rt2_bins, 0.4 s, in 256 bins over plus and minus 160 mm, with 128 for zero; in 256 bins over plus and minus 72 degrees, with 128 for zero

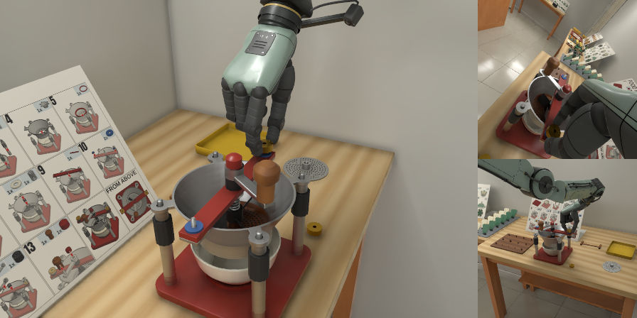R 704 -26 189, 0 0 -100, -4 100 0, 13, tips 21 34 148, 21 78 150, 9 55 76, -13 51 68. Base. Camera 386 444 482, 53 -68 -50, -80 -61 -2

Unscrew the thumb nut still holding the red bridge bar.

0 128 128 127 128 128 94 220 128 126 128 127 129 128 128 128 129 128 127 129 128 128 128
